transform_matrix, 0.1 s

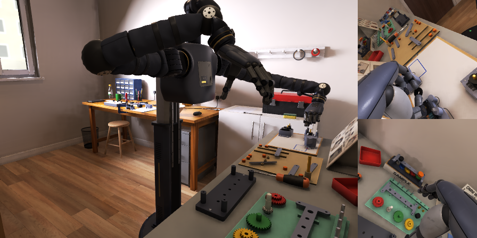R 448 -376 314, 0 0 -100, 100 0 0, 96, tips 15 -12 123, 21 106 124, 4 106 125, -13 107 122, -28 104 102. L 533 367 86, -1 -4 -100, 17 98 -5, 5, tips 18 -32 106, 18 -60 108, 7 -45 65, -10 -42 57, -22 -41 52. Base. Camera 646 -942 388, -57 79 -22, 81 59 0
right matrix: 0.000 1.000 0.000 0.448 1.000 0.000 0.000 -0.376 0.000 0.000 -1.000 0.314; gripper: 0.096; thumb: 0.015 -0.012 0.123; index: 0.021 0.106 0.124; middle: 0.004 0.106 0.125; ring: -0.013 0.107 0.122; little: -0.028 0.104 0.102
left matrix: -0.986 0.167 -0.010 0.533 0.168 0.985 -0.044 0.367 0.002 -0.045 -0.999 0.086; gripper: 0.005; thumb: 0.018 -0.032 0.106; index: 0.018 -0.060 0.108; middle: 0.007 -0.045 0.065; ring: -0.010 -0.042 0.057; little: -0.022 -0.041 0.052
base: 0.000 0.000 0.000

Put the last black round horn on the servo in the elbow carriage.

right matrix: 0.000 1.000 -0.001 0.448 1.000 0.000 0.001 -0.376 0.001 -0.001 -1.000 0.314
left matrix: -0.984 0.176 -0.009 0.548 0.176 0.983 -0.042 0.379 0.001 -0.043 -0.999 0.082; gripper: 0.002; thumb: 0.018 -0.033 0.105; index: 0.019 -0.057 0.106; ring: -0.010 -0.041 0.058; little: -0.021 -0.040 0.053
